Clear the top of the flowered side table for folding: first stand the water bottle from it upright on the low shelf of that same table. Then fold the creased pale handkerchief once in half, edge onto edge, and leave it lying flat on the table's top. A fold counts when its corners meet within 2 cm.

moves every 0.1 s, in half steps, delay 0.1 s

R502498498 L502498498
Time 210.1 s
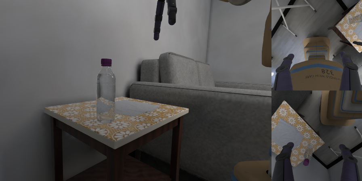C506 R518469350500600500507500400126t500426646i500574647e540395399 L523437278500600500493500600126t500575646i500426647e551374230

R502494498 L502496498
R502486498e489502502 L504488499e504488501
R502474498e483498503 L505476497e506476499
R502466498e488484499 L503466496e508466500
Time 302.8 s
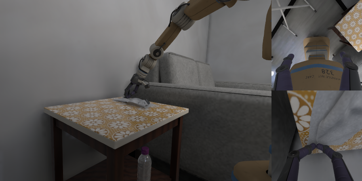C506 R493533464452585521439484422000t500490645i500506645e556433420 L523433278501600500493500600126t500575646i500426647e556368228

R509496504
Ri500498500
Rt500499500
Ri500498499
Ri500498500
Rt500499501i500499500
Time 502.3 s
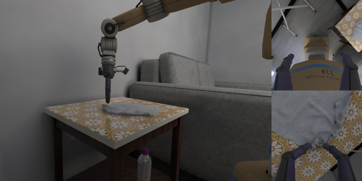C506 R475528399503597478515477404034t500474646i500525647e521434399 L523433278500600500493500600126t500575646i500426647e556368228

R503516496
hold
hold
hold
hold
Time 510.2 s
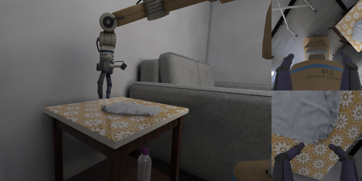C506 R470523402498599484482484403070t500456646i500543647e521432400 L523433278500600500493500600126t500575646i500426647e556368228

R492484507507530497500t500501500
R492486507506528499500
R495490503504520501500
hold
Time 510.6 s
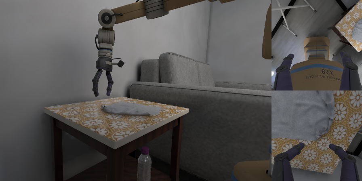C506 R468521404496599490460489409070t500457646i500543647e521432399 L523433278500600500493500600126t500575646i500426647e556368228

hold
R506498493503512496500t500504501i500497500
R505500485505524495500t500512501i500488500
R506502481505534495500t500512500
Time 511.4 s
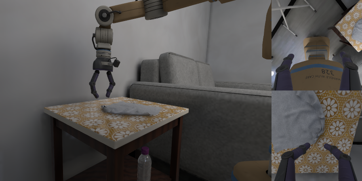C506 R469522399500600497429498429034t500475646i500526647e519434397 L523433278500600500493500600126t500575646i500426647e556368228

R506502479506538493500t500502500i500498500e482502478
R508502481506538493500t500506499i500494499e480500477
R506502479506538493500i500495499e481500476
R506506481508538493500t500500501i500499500e479506473
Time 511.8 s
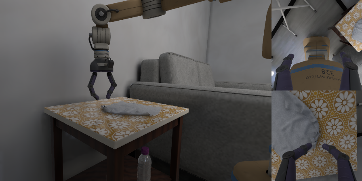C506 R470524396504600500414504448026t500479645i500522646e517434395 L523433278500600500493500600126t500575646i500426647e556367228

R504506480506536493500t500502500i500496499e478506469
R508516481506534493500t500499501i500500501e478512469
R505522485505530495500t500503499i500495499e482518470
R504528491503518496500t500498500i500502501
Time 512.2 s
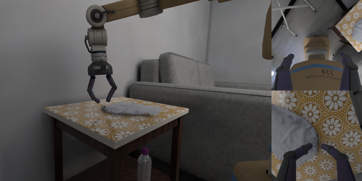C506 R471527392510599502405510472023t500480646i500519646e514434390 L523433278500600500493500600126t500575646i500426647e556368228

R503526496i500502501
R502516498t500498501
hold
hold
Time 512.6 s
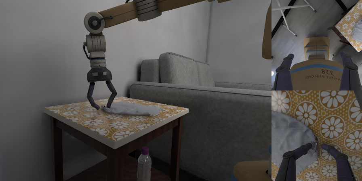C506 R471532392511599502403511477026t500478646i500520646e512438386 L523433278500600500493500600126t500575646i500426647e556368228

hold
R505496497t500505500i500496500
R505498497
R503498496t500505500i500495500
R503498496t500505500i500495500
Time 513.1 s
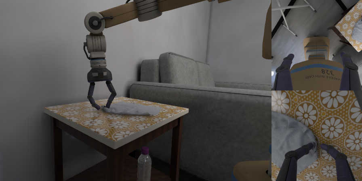C506 R471532391511599502403511477018t500483646i500518646e512438387 L523433278500600500493500600126t500575646i500426647e556367228

Rt500505500i500495500
Rt500505500i500495500
Rt500505500i500495500
Rt500505500i500495500
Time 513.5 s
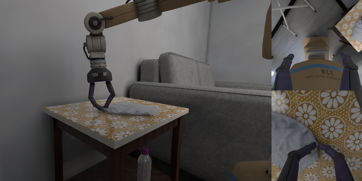C506 R471532391511599502403511477006t500489646i500512647e512438387 L523433278500600500493500600126t500575646i500426647e556368228

Rt500505500i500495500
Rt500505500i500495500
Rt500505500i500495500
Rt500506499i500493499
Rt500503499i500496499
Rt500507497i500490496
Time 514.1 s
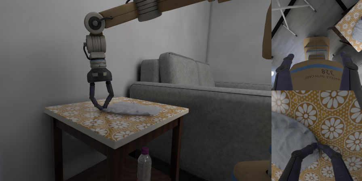C506 R471532391511599502403511477000t500494647i500508648e512438387 L523433278500600500493500600126t500575646i500426647e556368228

Rt500511495i500485493
Rt500513494i500482492
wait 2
R503488496
R503480496t500511495i500484493
R501476496t500510495i500486493
R501476496i500486494
R501476496t500509496i500487495
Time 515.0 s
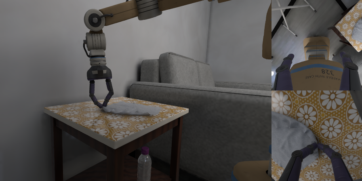C506 R471530391511599502403511477000t500494647i500508648e512437387 L523433278500600500493500600126t500575646i500426647e556368228

R503478496i500488495
R503484496
hold
Rt500508496
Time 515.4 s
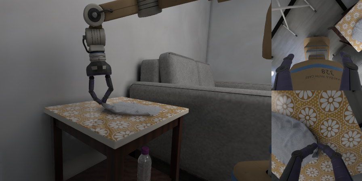C506 R470526390511599502403511477000t500494647i500509648e512435387 L523433278500600500493500600126t500575646i500426647e556368228

hold
hold
Ri500489495
Rt500508497
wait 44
R499496494502492500500
R496496491502482498500
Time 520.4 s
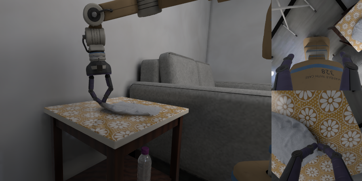C506 R470526390511599503404511475000t500494647i500509648e512435387 L523433278500600500493500600126t500575646i500426647e556368228

R493494486503472496500
R493496486503468495500
R491500484505466495500
R493508484505466495500
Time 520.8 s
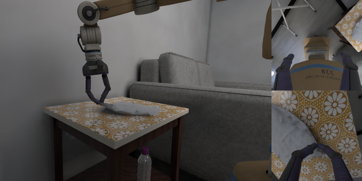C506 R468526388513599507411515458000t500494647i500509648e509435382 L523433278500600500493500600126t500575646i500426647e556368228

R495514487503466495500
R496518489503466495500
R498516489503472496500
R500512490503478496500
